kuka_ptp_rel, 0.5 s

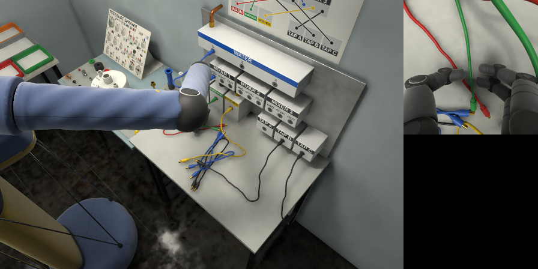R joints 72 32 -104 80 -63 -9 113, 786 -211 807, -2 3 -100, 92 40 0, 23, tips 0 -23 158, 15 24 160, -15 21 160. Torso joints 921. Base. Camera 254 -970 1961, 35 49 -80, 76 -64 -6

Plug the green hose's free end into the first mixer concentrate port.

PTP_REL {A1 -0.32, A2 1.50, A3 0.13, A4 2.52, A5 0.01, A6 -1.08, A7 0.73}
GRIP(26.7)
SET_thumb({thumb_x 0.0, thumb_y -0.5, thumb_z 0.0})
SET_index({index_x 0.0, index_y -1.6, index_z -1.0})
